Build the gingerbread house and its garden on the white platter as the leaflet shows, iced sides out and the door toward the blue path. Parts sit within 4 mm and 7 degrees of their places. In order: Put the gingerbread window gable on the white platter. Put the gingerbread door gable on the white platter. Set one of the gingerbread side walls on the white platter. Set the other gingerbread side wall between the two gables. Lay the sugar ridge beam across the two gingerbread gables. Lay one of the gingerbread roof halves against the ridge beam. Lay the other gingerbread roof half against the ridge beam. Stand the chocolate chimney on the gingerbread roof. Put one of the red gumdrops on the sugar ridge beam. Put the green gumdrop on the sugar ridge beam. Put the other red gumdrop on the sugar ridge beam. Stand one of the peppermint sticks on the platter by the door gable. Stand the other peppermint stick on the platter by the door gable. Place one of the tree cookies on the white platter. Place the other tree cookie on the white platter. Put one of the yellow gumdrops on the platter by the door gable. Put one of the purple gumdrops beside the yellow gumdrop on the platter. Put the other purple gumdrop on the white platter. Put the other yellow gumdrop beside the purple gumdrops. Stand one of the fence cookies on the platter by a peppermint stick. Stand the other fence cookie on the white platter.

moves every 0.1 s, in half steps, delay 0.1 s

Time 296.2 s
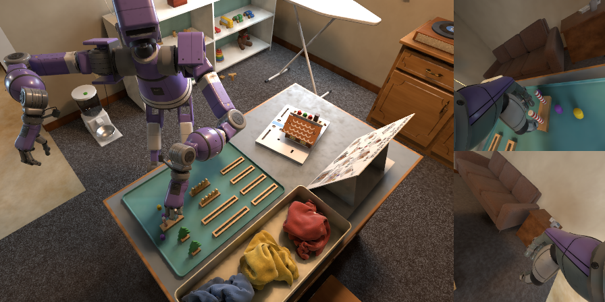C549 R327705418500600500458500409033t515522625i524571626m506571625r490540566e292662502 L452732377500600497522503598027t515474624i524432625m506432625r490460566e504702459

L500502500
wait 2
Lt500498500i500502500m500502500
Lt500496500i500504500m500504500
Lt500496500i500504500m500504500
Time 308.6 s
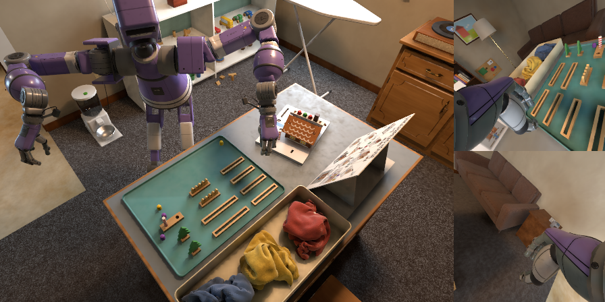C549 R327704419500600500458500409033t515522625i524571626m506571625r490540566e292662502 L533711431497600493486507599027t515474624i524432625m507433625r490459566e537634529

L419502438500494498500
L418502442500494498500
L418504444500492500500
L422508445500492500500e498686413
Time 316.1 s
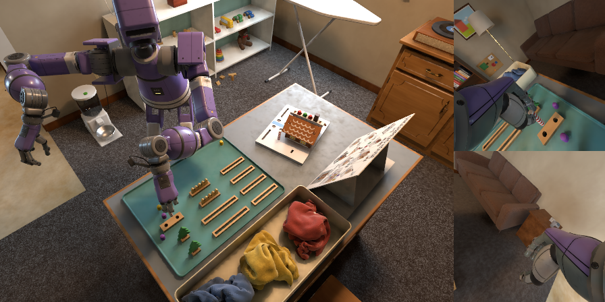C549 R327705418500600500458500409033t515522625i524571626m506571625r490540566e292662502 L450717374501600497462503592003t514464624i524445626m506447624r490458556e482704450

L586490544t503490497i498509496m500502499
L586492546
L581490548
L583492552r500500499e570504546
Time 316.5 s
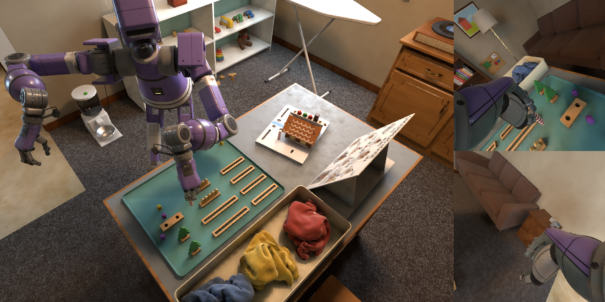C549 R327705418500600500458500409033t515522625i524571626m506571625r490540566e292662502 L468715384501600497462503593003t514464624i524445625m506447624r490457556e496707457

L582494554
L584496558
L581494560
L579494560
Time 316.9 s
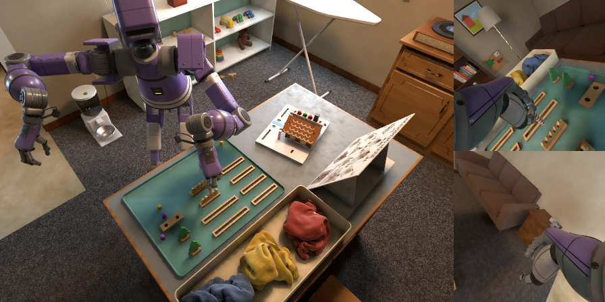C549 R327705418500600500458500409033t515522625i524571626m506571625r490540566e292662502 L486713396501600497462503593003t514464624i524445625m506447624r490457555e511708469

L575498561
L573500565
L574500567t503493498i498507497m500501500
L573502565
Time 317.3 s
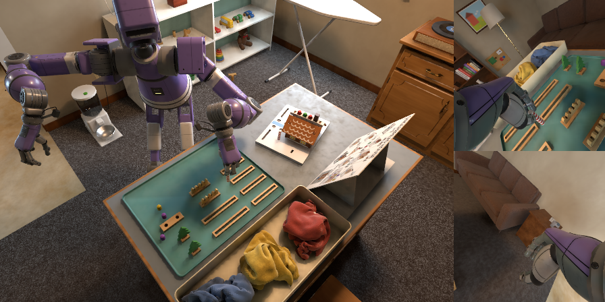C549 R327705418500600500458500409033t515522625i524571626m506571625r490540566e292662502 L502713409501600497462503593003t514464624i524445625m506447624r490457555e524707485

L572502566t503492497i498508497
L572502566t503490497i498509497m500502500
L572500568502498500500
L570500570502496500500
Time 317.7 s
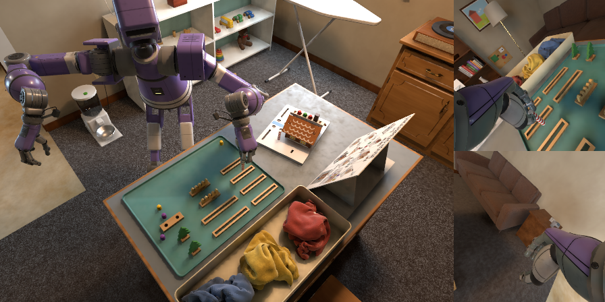C549 R327705418500600500458500409033t515522625i524571626m506571625r490540566e292662502 L517713424501600497462503593003t514464624i524445625m506447625r490457555e532705504

L563500573
L559500574500494500500
L558500578502492500500
L556502580502490500500
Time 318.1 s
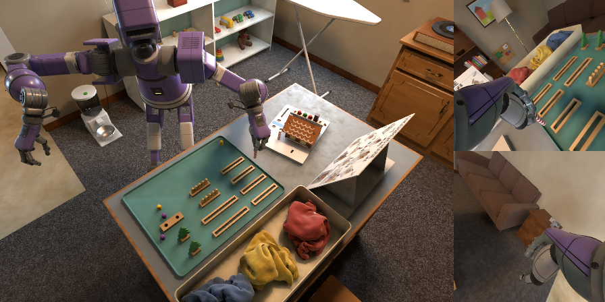C549 R327705418500600500458500409033t515522625i524571626m506571625r490540566e292662502 L530713439501600497459503591003t514464624i524446625m506447625r490457555e530710520

L551502583502490502500
L548504589502488502500e471514564
L542502590502486502500e474506571
L540500592502486502500e474496575
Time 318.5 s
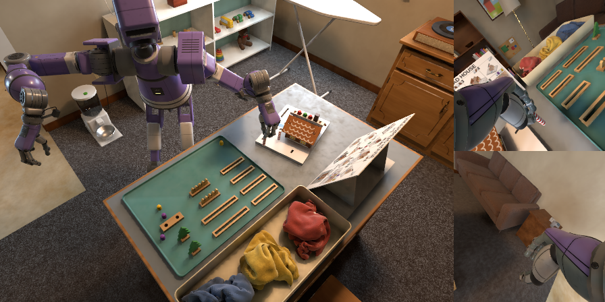C549 R327704418500600500458500409033t515522625i524571626m506571625r490540566e292662502 L541713457500600497452503588003t514464624i524446625m506447625r490457555e523716533

L538500591502486502500e472496570
L536500587502486500500e469496564
L536502589502486502500e469490568
L536500587500486502500t504491498m500501499
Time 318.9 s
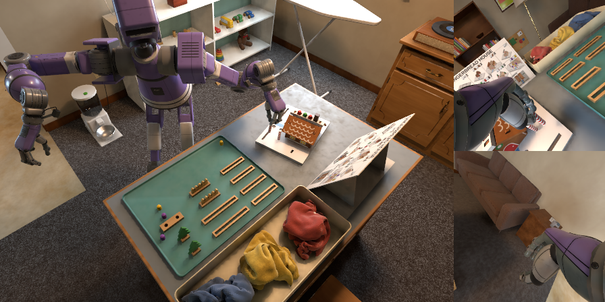C549 R327705418500600500458500409033t515522625i524571626m506571625r490540566e292662502 L549713477499600497444502583003t514464624i524446625m506447625r490457555e517715548

L536500589500484502500t503494498i498507497m500500499
L537500585502482502500t503492498i498508497
L542504580501476504500t503493498i498507497
L545506570501472504500t503492498
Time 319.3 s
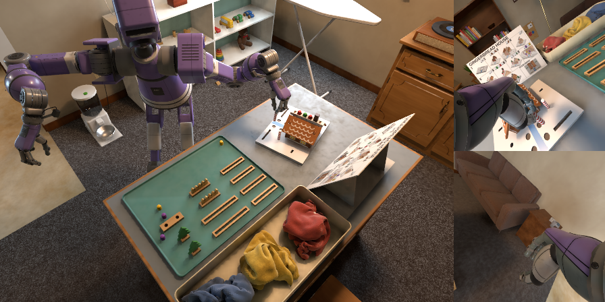C549 R327705418500600500458500409033t515522625i524571626m506571625r490540566e292662502 L557713495498600496434501575003t515464624i524446625m506447624r490457555e510715558

L544506556501470504500t503493498
L541506545501468504500i499507498m500500501
L539506535499468504500
L540506529499466504500t503494498r500500501
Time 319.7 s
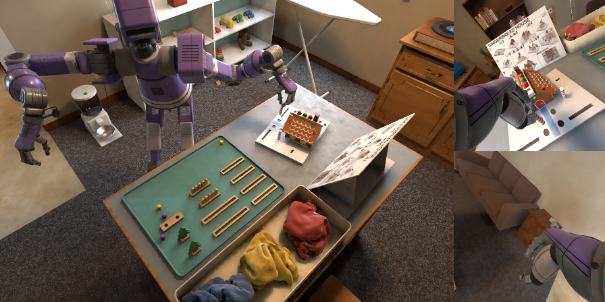C549 R327705418500600500458500409033t515522625i524571626m506571625r490540566e292662502 L566714507495600495419498558003t515464624i524445626m506446625r490457555e508714560

L541506525499468504500
L539508525501468504500
L539508525502468502500
L537506524500468502500
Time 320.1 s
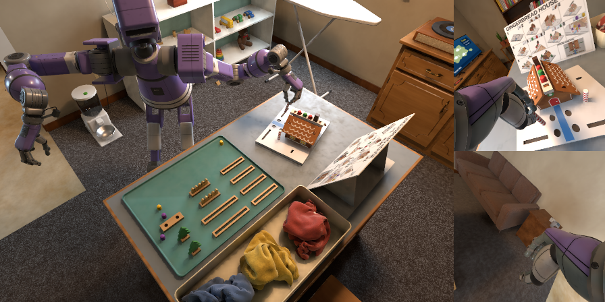C549 R327705418500600500458500409033t515522625i524571626m506571625r490540566e292662502 L573716512492600494408496540003t515464624i524446626m506447625r490457556e509713560

L537506524499468504500
L537508522499468504500
L536516518499472504500
L533524509500476502500
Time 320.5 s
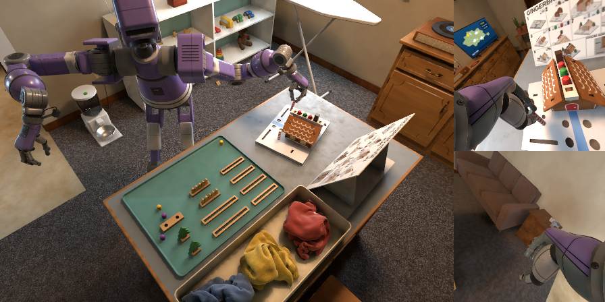C549 R327705418500600500458500409033t515522625i524571626m506571625r490540566e292662502 L582717517491599491401493515003t515464624i524446626m506447625r490457556e512712559

L525534498502484500500
L515538492502492500500
L509530493
L505518495
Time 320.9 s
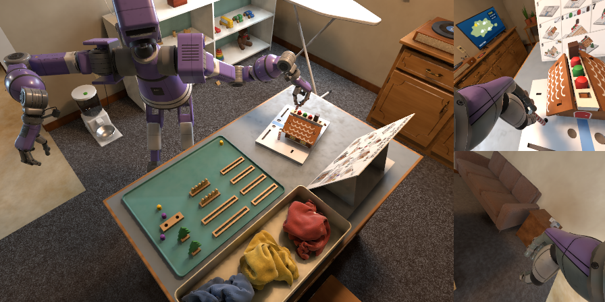C549 R327705418500600500458500409033t515522625i524571626m506571625r490540566e292662502 L587724517491599491401491505003t515464624i524446626m506447625r490457556e513713557

hold
hold
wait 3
L500500500498500500500
L500500500493498495500
